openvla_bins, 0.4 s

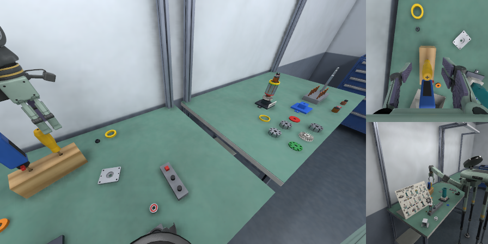R -439 -1 430, 0 77 63, 77 40 -49, 70. Base. Head -23 39. Camera 478, 0 -78 -63

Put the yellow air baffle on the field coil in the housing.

155 125 186 127 122 121 149 128 128 128 128 128
